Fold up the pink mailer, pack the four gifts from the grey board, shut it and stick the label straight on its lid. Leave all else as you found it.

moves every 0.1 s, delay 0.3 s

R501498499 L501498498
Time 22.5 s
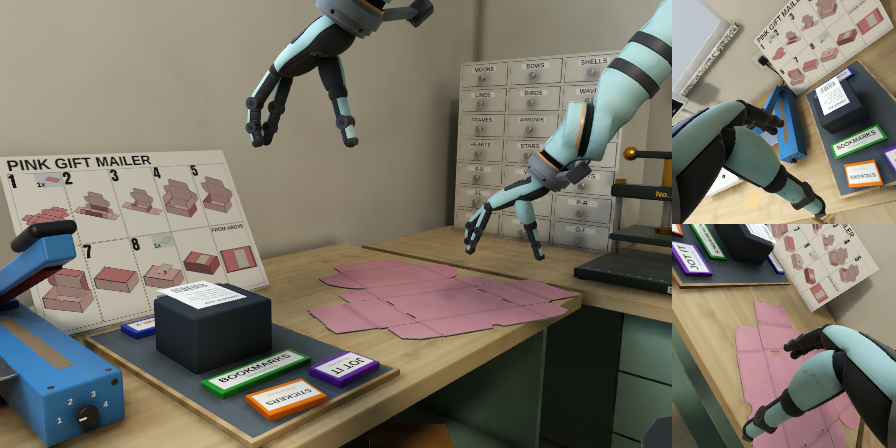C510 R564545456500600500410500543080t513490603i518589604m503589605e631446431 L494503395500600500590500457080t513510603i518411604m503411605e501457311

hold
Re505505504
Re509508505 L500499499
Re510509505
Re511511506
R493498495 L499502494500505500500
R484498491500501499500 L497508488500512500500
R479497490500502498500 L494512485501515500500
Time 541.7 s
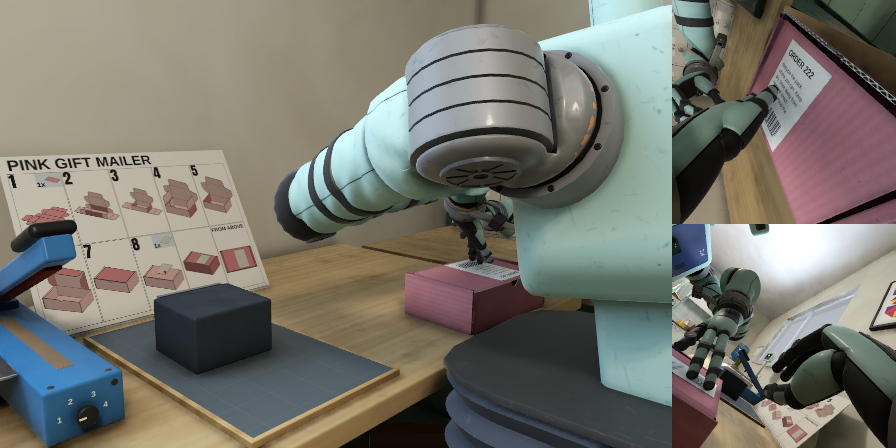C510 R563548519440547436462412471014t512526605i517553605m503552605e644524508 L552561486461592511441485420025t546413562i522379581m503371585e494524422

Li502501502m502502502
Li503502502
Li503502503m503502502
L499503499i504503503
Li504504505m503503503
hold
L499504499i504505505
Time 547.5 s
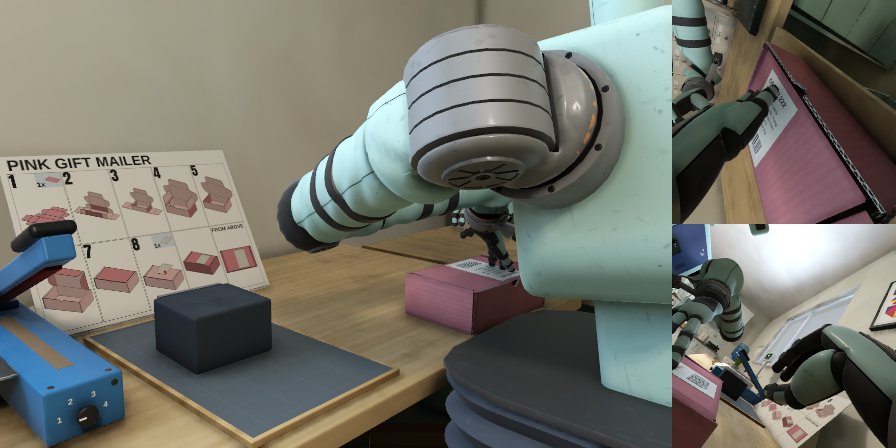C510 R563548519440547436462412471014t512526605i517553605m503552605e644524508 L559563478463592514441488420026t546413562i525378577m503370584e496526421

L501490498i500505506m502504505
L505492493i500504505
L510496487i497498499m498497497
L513498484500499500500i497496496m497496496
L513498485i497496496m498496495
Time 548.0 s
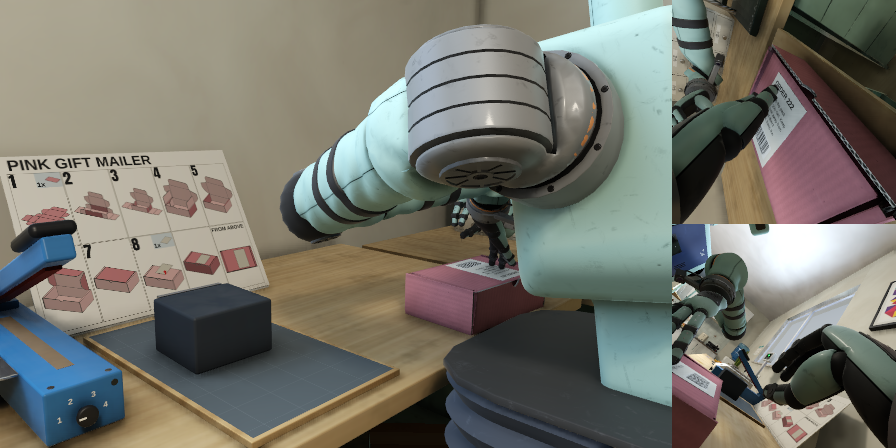C510 R563548519440547436462412471014t512526605i517553605m503552605e644524508 L560559478461591512441485421020t546413562i526384585m506376591e497523423

L507502490
L500507496i499499499
L499508498
L499507498
L500504499m500500501
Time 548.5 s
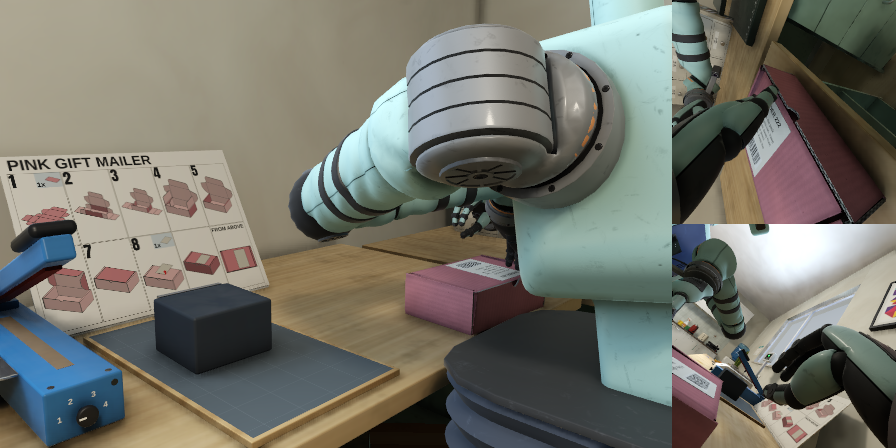C510 R563548519440547436462412471014t512526605i517553605m503552605e644524508 L564561472461591511441485420025t546413562i523379582m504372586e499524424

hold
hold
Li502502502m501500500
Lm501501500
L499502499i503502502
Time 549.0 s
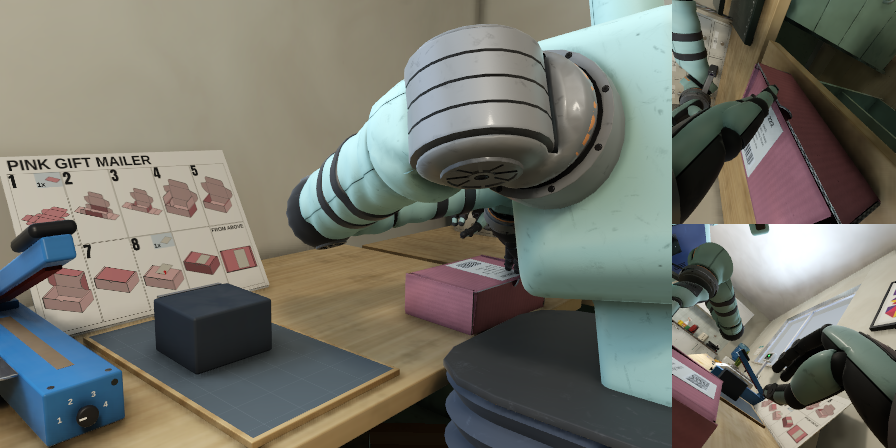C510 R563548519440547436462412471014t512526605i517553605m503552605e644524508 L564562472462592513441487420026t546413562i521378580m503370585e498526423

L499503499m501500500
L499503499i503503503m502502502
L499503499m502502502
Lm502503503
Li504503504
L499504499
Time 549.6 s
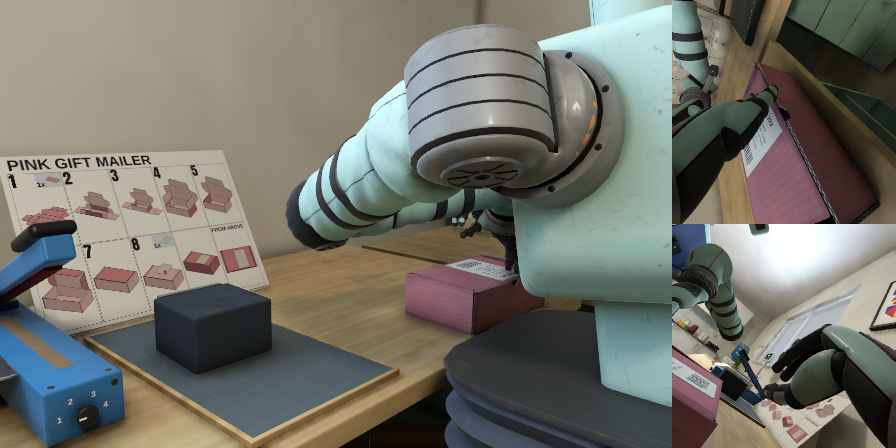C510 R563548519440547436462412471014t512526605i517553605m503552605e644524508 L564563472463592513441487420026t546413562i521378579m503370584e498526422

hold
Li504505506
Li504506506m502503504
Li504506507
Li505506507
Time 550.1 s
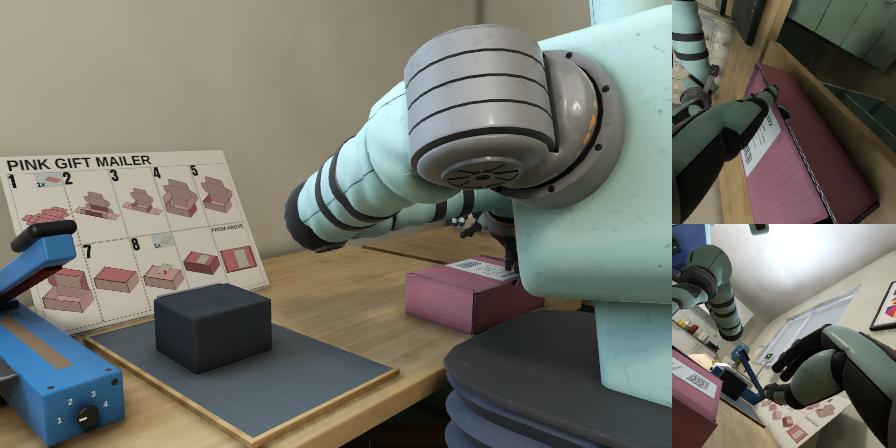C510 R563548519440547436462412471014t512526605i517553605m503552605e644524508 L564563472463592514441488420026t546413562i521378579m503370584e498526422

L499504499i505506507m503504505
hold
Li505507507
hold
Li505508507
L499500499
L499496499i505508508
L500492499i505506506
L498490497i503506506
L491492490m499500500
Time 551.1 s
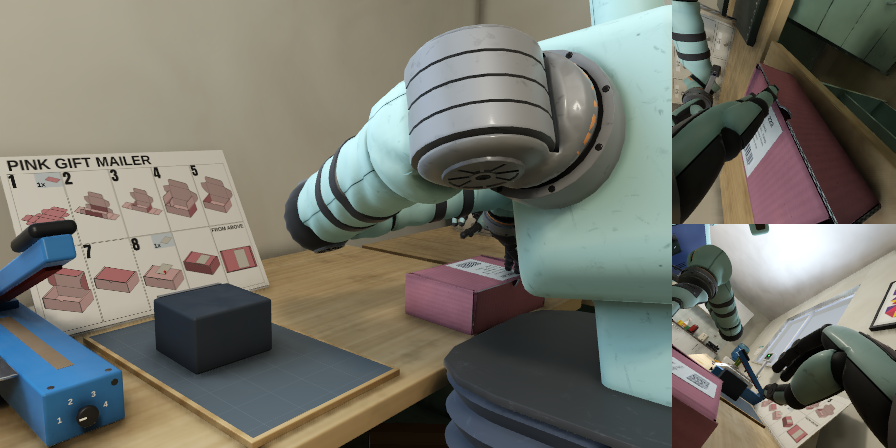C510 R563548519440547436462412471014t512526605i517553605m503552605e644524508 L564562472463592513441488420024t546413562i523380581m505371586e498526423

L484495482i498500500m498498498
L481497479i496496496m498498497
L482499480i496494495
L488503488i497495495
L495506497m500499499
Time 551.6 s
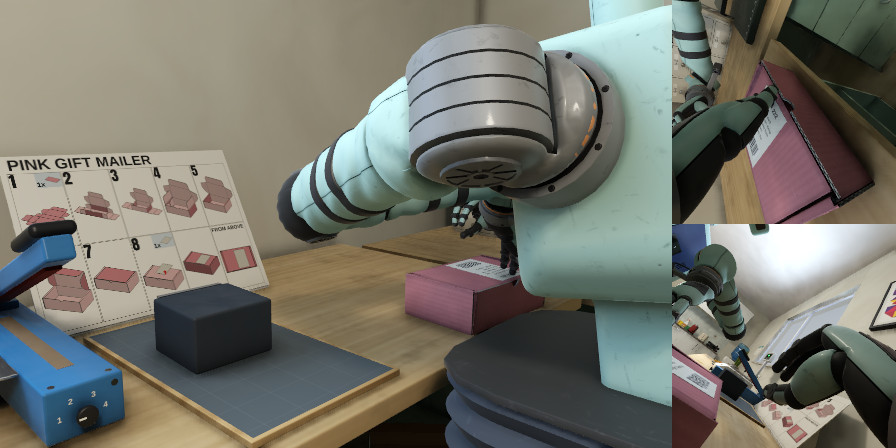C510 R563548519440547436462412471014t512526605i517553605m503552605e644524508 L560559467461591512441486420021t546413562i526385587m505372588e492524420

L499507499
L500507499
Li501501501
Li502501502
L500501499
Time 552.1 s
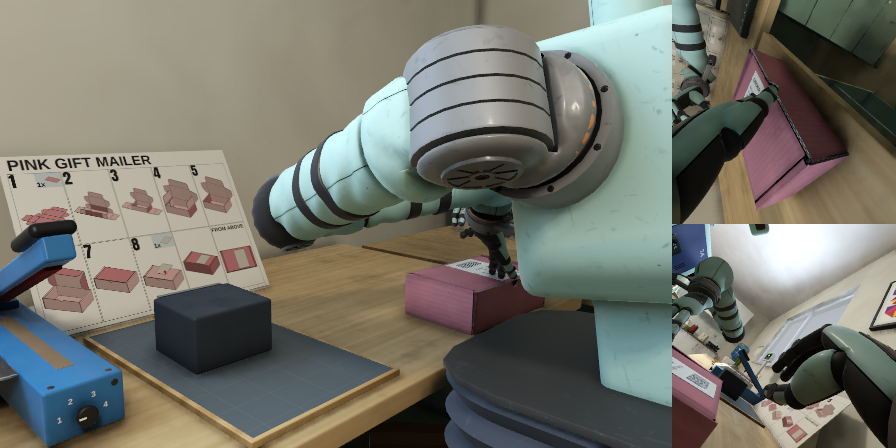C510 R563548519440547436462412471014t512526605i517553605m503552605e644524508 L555562464461591512441485420025t546413562i521379580m504371585e488526417

hold
Li503502502m501502502
L500502499
L500503499i503502502
Li504502503m502502502
L500503499i504503503m502502503
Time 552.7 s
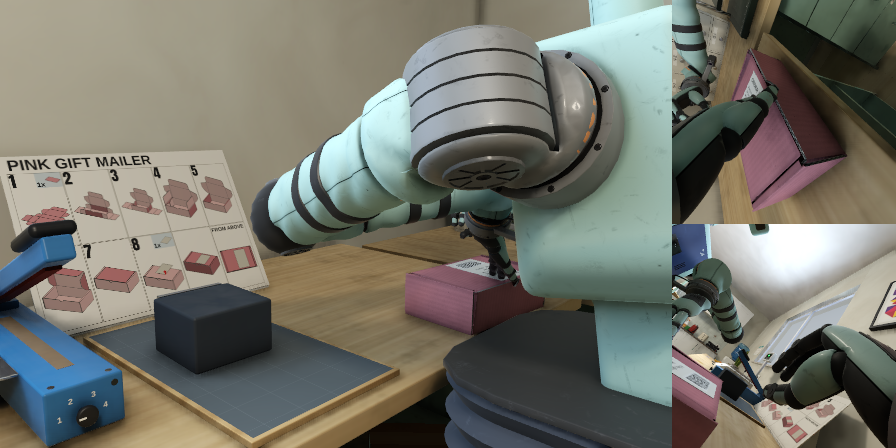C510 R563548519440547436462412471014t512526605i517553605m503552605e644524508 L555562463462592513441487420026t546413562i521378580m503371585e488526417

Li504503504
Li505504504
L500503500m503503503
L500504500m503502503
Li505504504
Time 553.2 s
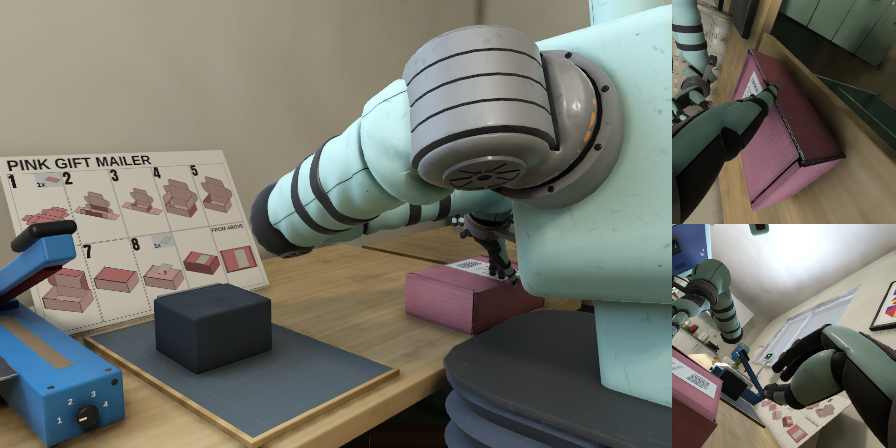C510 R563548519440547436462412471014t512526605i517553605m503552605e644524508 L555563463463592513441488420026t546413562i521378580m503370585e488527416

Li506504504m503503503
Lm503502503
Li506504505m503503503
Li506505505m503502502
Lm503503503
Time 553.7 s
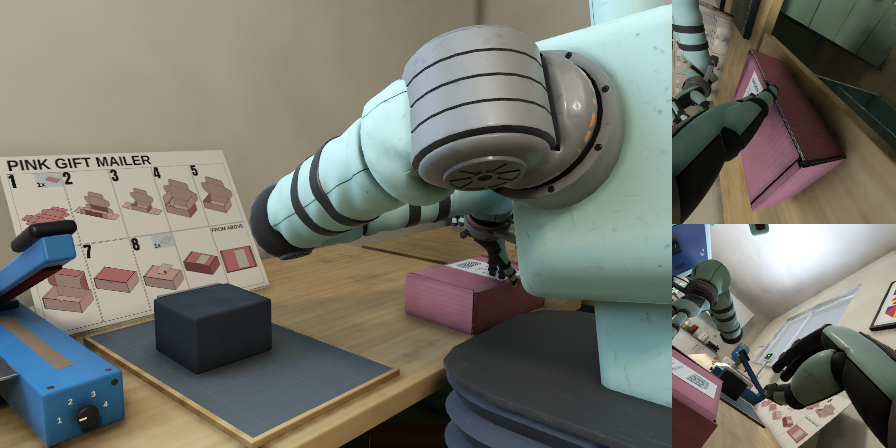C510 R563548519440547436462412471014t512526605i517553605m503552605e644524508 L555563464463592514441489420026t546413562i522379580m503370585e488527416

Li506504504
Li506505505
L500503498
L500499498m503503503
L500495499i506505506
L500491498
L499490498i504504504
L494493503i503503503m498499499
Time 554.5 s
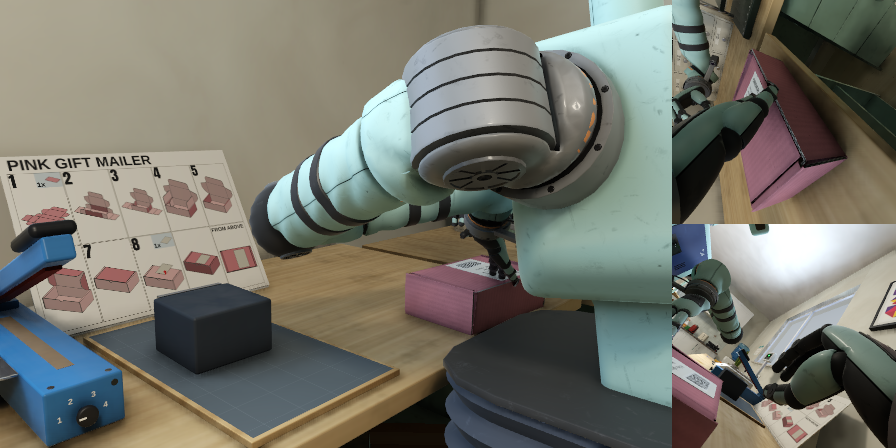C510 R563548519440547436462412471014t512526605i517553605m503552605e644524508 L555562464463592513441488420024t546413562i523380581m505372586e488526417

L488496510i497497496m498498498
L485498513i495497496m498498498
L486499513500501501500i495497496
L492502507m499499499
L498506501500500500500i499497496
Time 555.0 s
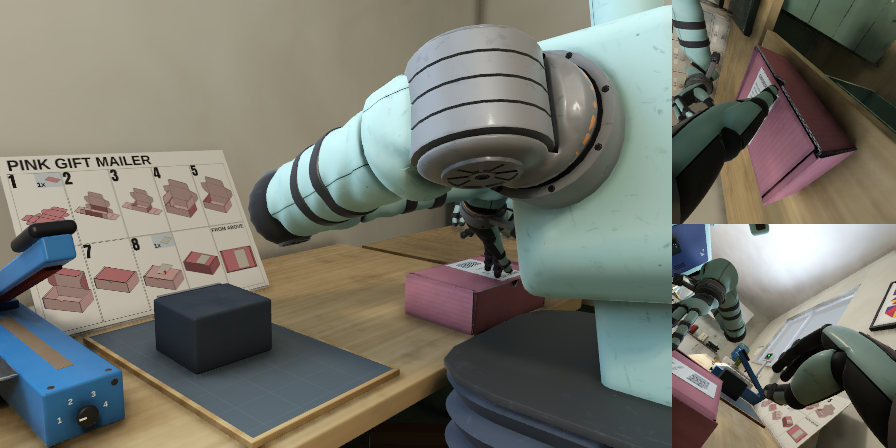C510 R563548519440547436462412471014t512526605i517553605m503552605e644524508 L552559467461591511441485420023t546413562i527382585m505372587e486523417

L500507499
L500507499i500498497
L500506499i501498497
L500504500i503499498
Li504499498
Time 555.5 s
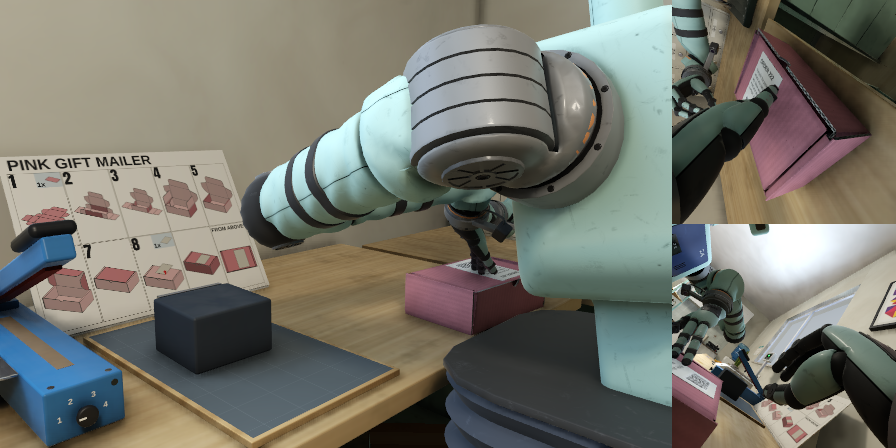C510 R563548519440547436462412471014t512526605i517553605m503552605e644524508 L549561470461591512441485421024t546413562i521381583m503371585e485525415

Li504500498m501501501
Li504500498
Li505500498
L500503499i505500498
L500504499i506500498m501501502
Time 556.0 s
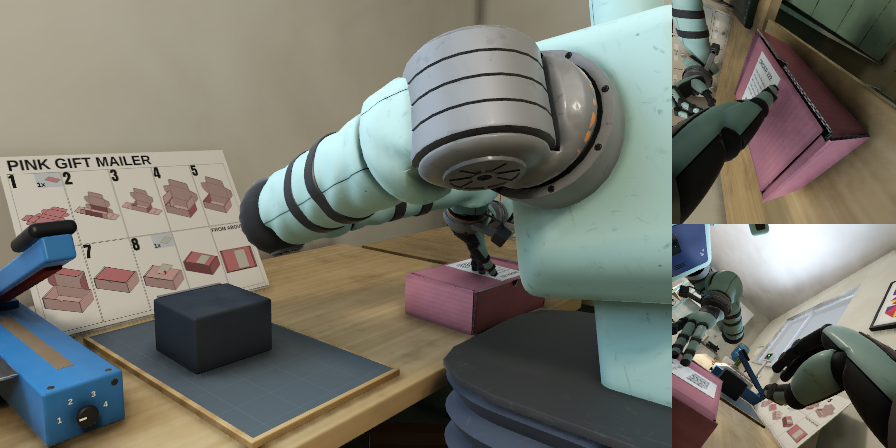C510 R563548519440547436462412471014t512526605i517553605m503552605e644524508 L549562470462592513440487421025t546413562i520379581m503371585e485526415

Li506501498
Li507501498m501502503
Lm501501501
L501503499i506500497m501503503
L500504499i505501499
Li504501500m502502502
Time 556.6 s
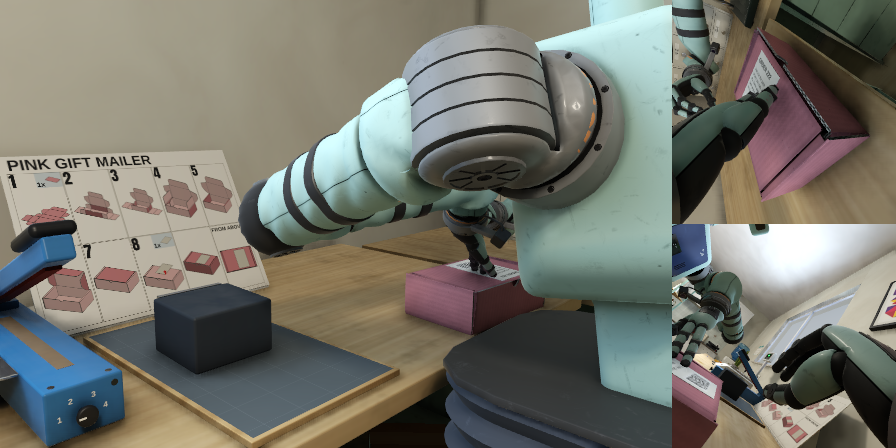C510 R563548519440547436462412471014t512526605i517553605m503552605e644524508 L549562470462592513441487421026t546413562i523378578m503370584e485526414

Li502502502m503503503
Li501502503m503502502
L500504499i501502504m503504503
Li500502504m504502502
L499505499i500502504m504504503
Li499502504m504502501
Li499503505m505504502
L499504499i498503505m505502500
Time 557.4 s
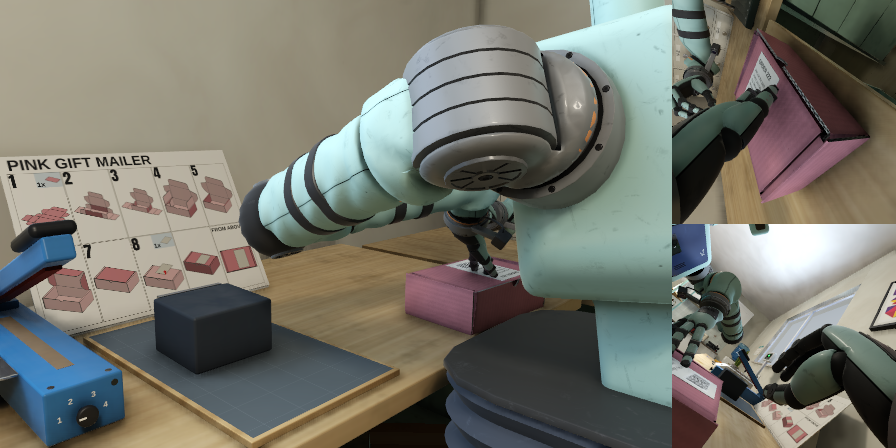C510 R563548519440547436462412471014t512526605i517553605m503552605e644524508 L549562470463592514440488421026t546413562i526378577m502371585e485527414

Li498503505m505502500
L499499499i498503505m505503500
L499494499m505503502
L500492499i498506507m503503503
L499490500i498504505m500501502
